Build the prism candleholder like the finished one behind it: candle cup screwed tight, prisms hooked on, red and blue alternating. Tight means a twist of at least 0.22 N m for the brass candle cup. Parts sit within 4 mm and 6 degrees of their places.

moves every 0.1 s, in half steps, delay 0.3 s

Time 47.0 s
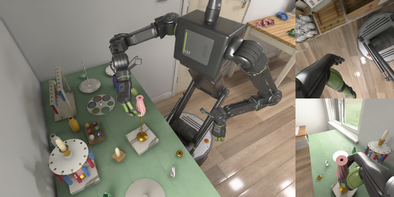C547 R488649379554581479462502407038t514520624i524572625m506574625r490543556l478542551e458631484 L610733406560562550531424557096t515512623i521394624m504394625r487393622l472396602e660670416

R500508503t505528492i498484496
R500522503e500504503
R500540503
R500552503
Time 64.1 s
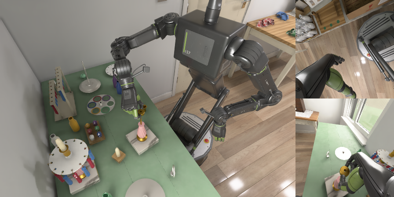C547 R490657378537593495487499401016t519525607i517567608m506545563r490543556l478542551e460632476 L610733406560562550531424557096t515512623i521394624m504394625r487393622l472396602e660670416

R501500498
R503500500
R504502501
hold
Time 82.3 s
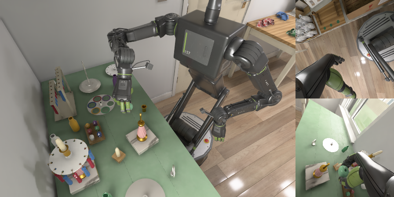C547 R477650382500600500486500401028t515525624i524569625m506568625r490542559l478541553e458619476 L610733406560562550531424557096t515512623i521394624m504394625r487393622l472396602e660671416

hold
hold
hold
R498498506
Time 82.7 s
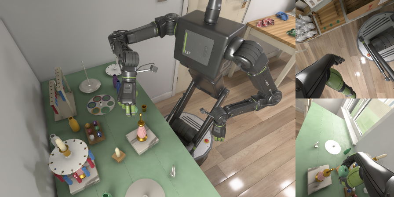C547 R481651379500600500488500401028t515525624i524569625m506568625r490542559l478541553e459620473 L610733406560562550531424557096t515512623i521394624m504394625r487393622l472396602e660671416

hold
hold
hold
R510498503
R520498500
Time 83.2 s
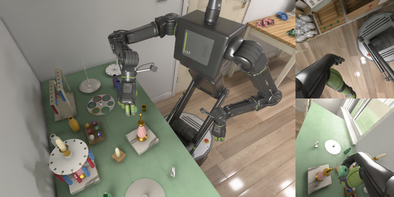C547 R481651380501600500488500401028t515525624i524569625m506568625r490542559l478541553e459620474 L610733406560562550531424557096t515512623i521394624m504394625r487393622l472396602e660671416

R526498499
R527500500498500499500
R524502500
R520504500
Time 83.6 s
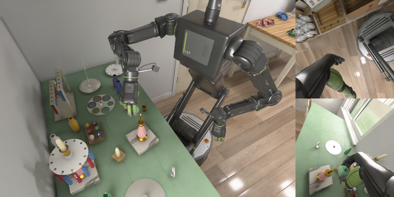C547 R483651379501600500488500401028t515525624i524569625m506568625r490542559l478541553e459621473 L610733406560562550531424557096t515512623i521394624m504394625r487393622l472396602e660671416

R513504499
R506504502
R503504502
R500504503t501505499l501500501
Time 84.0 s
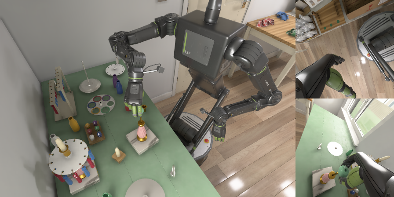C547 R488652379501600499488499401028t515525624i524569625m506568625r490542559l478541553e460621471 L610733406560562550531424557096t515512623i521394624m504394625r487393622l472396602e660671416

R500504503
R500504503
R500506503
R500506503
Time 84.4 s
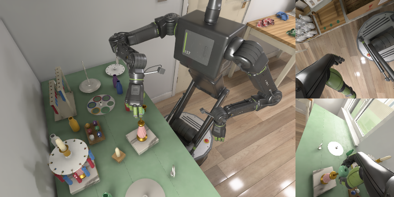C547 R489654379501600499488499401028t515525624i524569625m506568625r490542559l478541554e460622471 L610733406560562550531424557096t515512623i521394624m504394625r487393622l472396602e660671416

hold
hold
hold
R499510502
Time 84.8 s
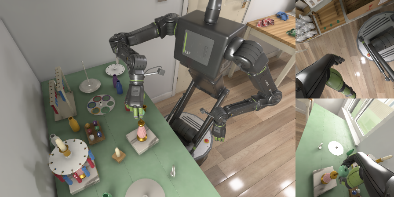C547 R489655379501600499488499401028t515525624i524569625m506568625r490542559l479541554e460623471 L610733406560562550531424557096t515512623i521394624m504394625r487393622l472396602e660671416

R499524502
R500538503
R500546503
R500546503
R500540503
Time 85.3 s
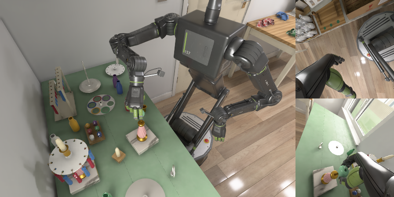C547 R488658379501600499488499401028t515525624i524569625m506568625r490542559l479541554e460625471 L610733406560562550531424557096t515512623i521394624m504394625r487393622l472396602e660671416

R500528503
R500520503
R500512503
R500510503
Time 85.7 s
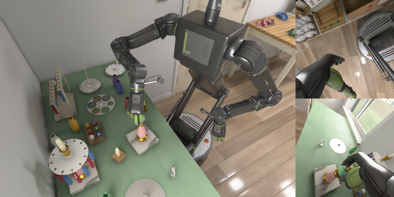C547 R489668379501600499488499401028t515525624i524569625m506568625r490542559l479541554e461630473 L610733406560562550531424557096t515512623i521394624m504394625r487393622l472396602e660671416

R499504502
hold
Rm500499500
hold
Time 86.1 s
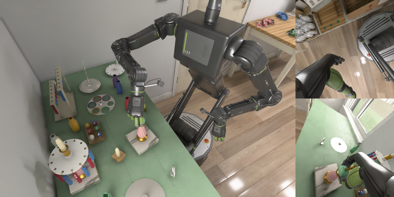C547 R489672379501600499488499401027t515526624i524569625m506567625r490542559l479541554e461632473 L610733406560562550531424557096t515512623i521394624m504394625r487393622l472396602e660671416

Rt500503500
Rt500501500i500499500
Rt500499500i500501500m500501500
Rt500497500i500503500m500504500
Rt500495500i500506500m500506500
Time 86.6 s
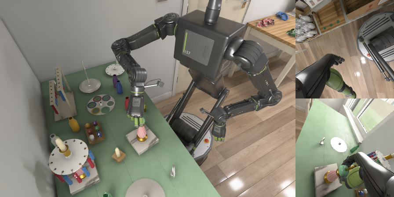C547 R488672379501600499488499401026t516527624i524568625m506567625r490542559l479541554e461632473 L610733406560562550531424557096t515512623i521394624m504394625r487393622l472396602e660671416

Rt500488500i500511500m500512500r500499503l500500502
Rt500490500i500509500r500499505
Rl500500503
Rr500499503
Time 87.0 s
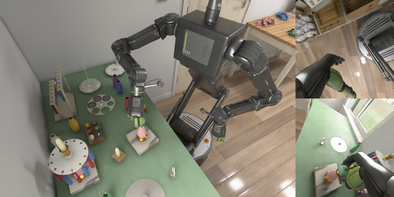C547 R488672379501600499488499401032t515524624i524571625m506570625r490542559l479541554e461632473 L610733406560562550531424557096t515512623i521394624m504394625r487393622l472396602e660671416

Rr500500502
Rl500499501
R496494502r500500501e496488502
R490488503e495486504
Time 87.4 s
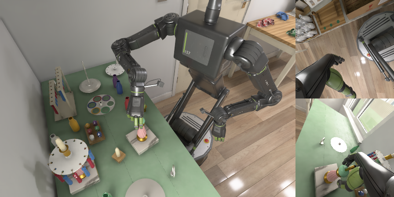C547 R488672379501600499488499401051t515514624i524580625m506580625r490540565l478541557e461632473 L610733406560562550531424557096t515512623i521394624m504394625r487393622l472396602e660671416

R479482505l500500501
R472480505
R467476506l501500501
R464472506
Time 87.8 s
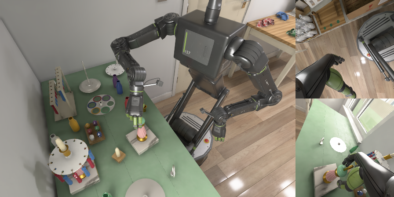C547 R487671379501600499488499401051t515514624i524580625m506580625r490540566l478540558e461631473 L610733406560562550531424557096t515512623i521394624m504394625r487393622l472396602e660670416

R459468505l501499501
R461468507
R475478504
hold
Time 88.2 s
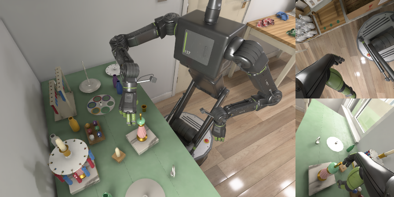C547 R479666380501600499488499401051t515514624i524580625m506580625r490540566l479540559e459628476 L610733406560562550531424557096t515512623i521394624m504394625r487393622l472396602e660670416

hold
R500500503
R500500507500498500500t500505500i500495500m500495500
R495500521498492499500
R489502539498486499500t500505500i500495500
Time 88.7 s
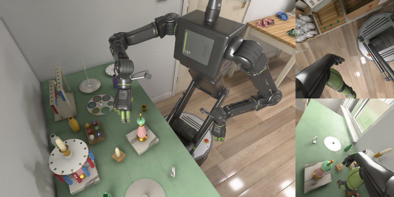C547 R475662380501600499488499401051t515514624i524580625m506580625r490540566l479539560e458626477 L610733406560562550531424557096t515512623i521394624m504394625r487393622l472396602e660670416

R484506560500478497500t500501500i499500500m500500501
R480508576500472497500t500505500i499498500m500498500r500500499l500500499
R477510591501468496500t499502500i500498500m500498500r499500500l500500499
R474512602502464497500t500503500r500500499
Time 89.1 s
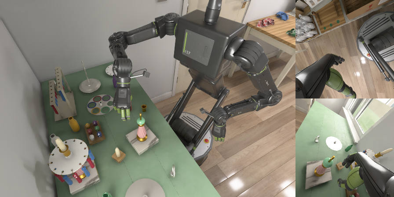C547 R474663384501600499493499400042t515518624i524576625m506575625r490540566l479539560e457626482 L610733406560562550531424557096t515512623i521394624m504394625r487393622l472396602e660670416

R473512606502462497500t500499500i501500500r500500501l500500501
R473514606501462496500i500499500
R473514606501462496500t500499500e508490585
R473514606502462497500
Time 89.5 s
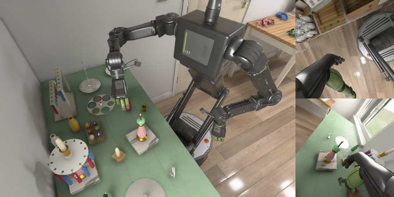C547 R469665403503600500517499401038t515521624i524574625m506574625r490540566l479539559e455627501 L610733406560562550531424557096t515512623i521394624m504394625r487393622l472396602e660670416

R473516606502462497500
R473516603502462497500
R472518605502462497500
R472518605504462498500i500501500
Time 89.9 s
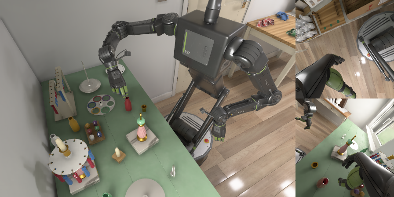C547 R463669427505600501544499410038t515520624i524573625m506574625r490540566l479539560e457626520 L609733407560562550531424557096t515512623i521394624m504394625r487393622l472396602e660671416

R473518603504462498500
R473518603504462498500
R473520603504464498500
R473520603503464500500
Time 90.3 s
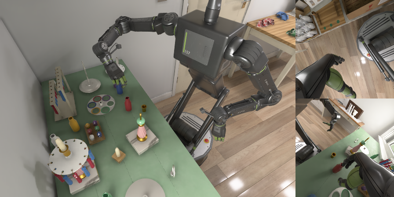C547 R457673450505600504567499426038t515520624i524573625m506573625r490540567l479539560e461624532 L610733407560562550531424557096t515512623i521394624m504394625r487393622l472396602e660671416

R473522603503462500500
R473524603504462498500
R472524601504464498500
R471526600503464500500
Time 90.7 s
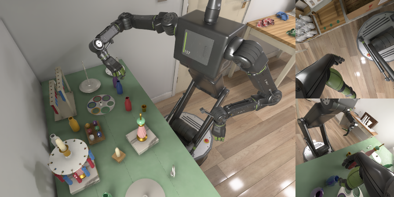C547 R451677473505600507585500447038t515520624i524574625m506573625r490540567l479539560e465621541 L610733407560562550531424557096t515512623i521394624m504394625r487393622l472396602e660671416

R471528600504464501500
R472530601504464501500
R473532596503466500500
R473534593503466500500
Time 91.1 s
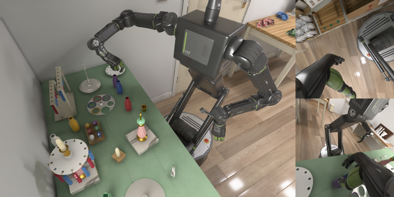C547 R445683496503599510596500472038t515520624i524574625m506573625r490540567l479539560e468619545 L610733407560562550531424557096t515512623i521394624m504394625r487393622l472396602e660671416

R474536582504470501500
R476534569503474502500
R482532549502480501500
R490528532502488501500e495502494
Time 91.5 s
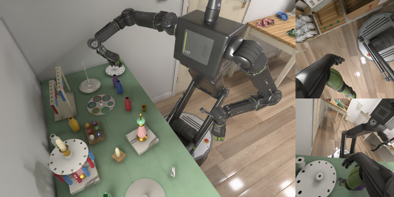C547 R439690518501599512600500498038t515520624i524574625m506573625r490540567l479539560e469619548 L610733407560562550531424557096t515512623i521394624m504394625r487393622l472396602e660671416

R495516514502494501500
hold
R501498498
R501498498500500500500
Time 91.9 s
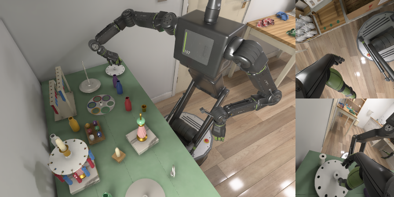C547 R435698530498599514599500513038t515520624i524574625m506573625r490540567l479539560e469620547 L610733407560562550531424557096t515512623i521394624m504394625r487393622l472396602e660671416

hold
R500500497
R495514497
R491526496
R494528498
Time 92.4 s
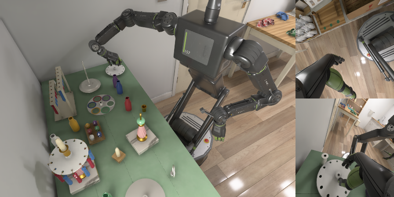C547 R435698531498599514599500514038t515520624i524574625m506573625r490540567l479539560e469620547 L610733407560562550531424557096t515512623i521394624m504394625r487393622l472396602e660670416

R499524502
R499520504
R499518504
R500510503
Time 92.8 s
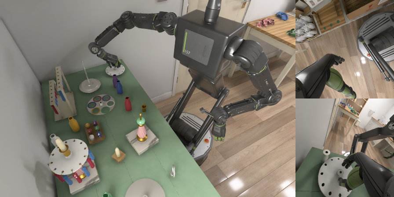C547 R433703530498599514599500514038t515520624i524574625m506573625r490540567l479539560e468623545 L610733407560562550531424557096t515512623i521394624m504394625r487393622l472396602e660670416

hold
hold
hold
hold
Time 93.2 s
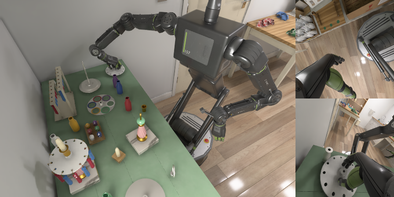C547 R433707532498599514599500514038t515520624i524574625m506573625r490540567l479539560e467624543 L610733407560562550531424557096t515512623i521394624m504394625r487393622l472396602e660670416

R501498496
R502498494
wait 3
Rt500505500i500495500m500495500
hold
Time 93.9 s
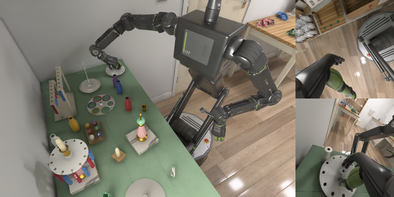C547 R433707531498599514599500514038t515520624i524574625m506573625r490540567l479539560e467624543 L610733407560562550531424557096t515512623i521394624m504394625r487393622l472396602e660670416

Rm500495500
Rt500504500i500495500m500495500
Rt500504500m500495500
Ri500495500m500495500
Rt500504500i499500500m500495500
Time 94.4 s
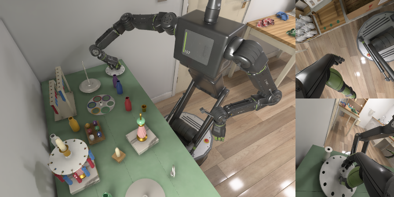C547 R433707531498599514599500514029t515525624i524569625m506568625r490540567l479539560e467624543 L610733407560562550531424557096t515512623i521394624m504394625r487393622l472396602e660670416

Rt500504500i500501500m500498500
Rt500504500m500501500
R500498497t500502499i500498499m500497499
Rt501512496i499492498m500492497r500500498l500500498
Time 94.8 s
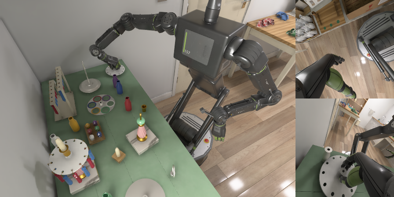C547 R433707531498599514599500514021t515529624i524566626m506563626r490540567l479539560e467624543 L610733407560562550531424557096t515512623i521394624m504394625r487393622l472396602e660670416

Rt502521492i498487496m499486494r500500497l501500497
R501496496t501518494i499490497m499489495
R501492491r500500497l501501497
R500488486m500491496r500500497
R500486480t502520493i498489497m500490496l500500498
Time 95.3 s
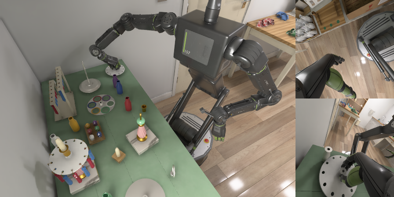C547 R433707531498599514599500514017t516531624i523565625m506562625r490540564l479539558e467624543 L610733407560562550531424557096t515512623i521394624m504394625r487393622l472396602e660670416

R497484476t502523491i498488496m500489495r500500497l500500498
R497476476t503526490i498487496m500488495l500500498
R498466479t503525490r500501497l500501498
R498456482r500501497l500501498
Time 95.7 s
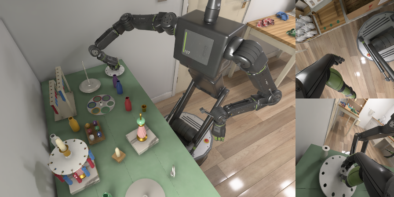C547 R433706528498599514599500514016t515532624i524565625m505561625r490540561l479540555e467625543 L609733407560562550531424557096t515512623i521394624m504394625r487393622l472396602e660670416

R502448484500502500500m500487494l500501498
R504438483500506500500
R510430475500514500500i498486496r500501499l500501499
R515424459500522500500
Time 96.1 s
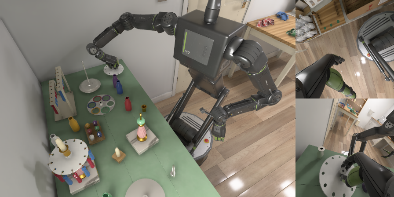C547 R432699523498599514599500514016t515532624i524565625m506561625r490541558l479541553e467623543 L609733407560562550531424557096t515512623i521394624m504394625r487393622l472396602e660670416

R520426441500530500500
R525432424500534500500r499501499
R527440414500534500500
R526450405500534500500
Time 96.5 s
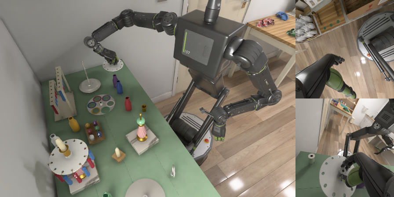C547 R435684517499599514600500501016t515532624i525565625m506561625r490542557l478542551e468619545 L610733407560562550531424557096t515512623i521394624m504394625r487393622l472396602e660670416

R525456403500534500500
R526460401501532498500
R528464399500528500500e482504467
R526468398500526500500e483504466
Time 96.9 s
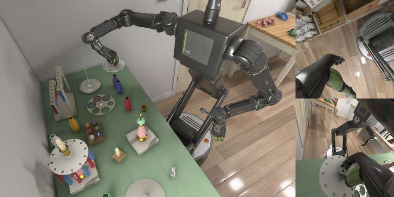C547 R440673498503599513597500475016t515532624i525565625m506561625r490542556l478542551e466618544 L610733407560562550531424557096t515512623i521394624m504394625r487393622l472396602e660670416

R526470398500526500500e480508459
R526472398500526500500e479508453
R525472400500524500500
R524474397500522500500
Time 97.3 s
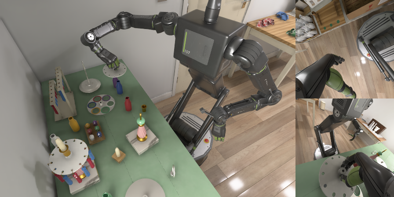C547 R445666476506599512590500455016t515532624i525565625m506561625r490542556l478542551e463620537 L609733407560562550531424557096t515512623i521394624m504394625r487393622l472396602e660670416

R524476397500522500500
R524476397499522502500
R524476397500520503500
R524476397499520502500
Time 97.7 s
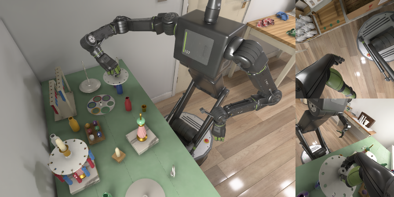C547 R450661453509599512580500441016t515532624i525565625m506561625r490542556l478542551e458622525 L609733407560562550531424557096t515512623i521394624m504394625r487393622l472396602e660670416

R524476397499520502500e491496427
R523476399499520502500e493490427
R524476397500518500500e499490423
R526478398500518500500
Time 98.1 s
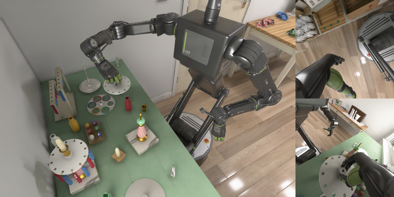C547 R455657430510599510570500429015t515532624i525565625m506561625r490542556l478542551e455624510 L609733406560562550531424557096t515512623i521394624m504394625r487393622l472396602e660670416

R526478398499518502500
R525476400499520502500i497485495r500501500
R524476401499520502500
R523476403499518502500
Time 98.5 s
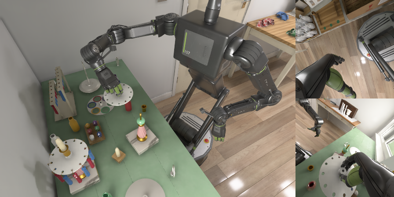C547 R460653408512599509559500420015t515532624i525565625m506561625r490542556l478542551e454622493 L609733406560562550531424557096t515512623i521394624m504394625r487393622l472396602e660671416

R523476406499518502500e526474425
R522476417499518502500
R519478432499518502500
R514488449499514502500
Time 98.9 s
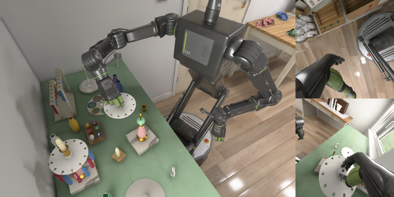C547 R465648385513599507547500412015t515532624i524565625m506561625r490543556l478542551e458619475 L609733406560562550531424557096t515512623i521394624m504394625r487393622l472396602e660670416

R509490467497510500500
R505494486
hold
hold
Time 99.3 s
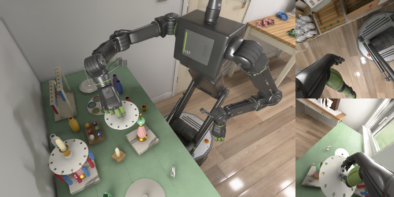C547 R468646371513599506537501407016t515532624i524565625m506561625r490543556l478542551e463614462 L610733406560562550531424557096t515512623i521394624m504394625r487393622l472396602e660670416

R499494504
hold
Rt504524491
R501494506
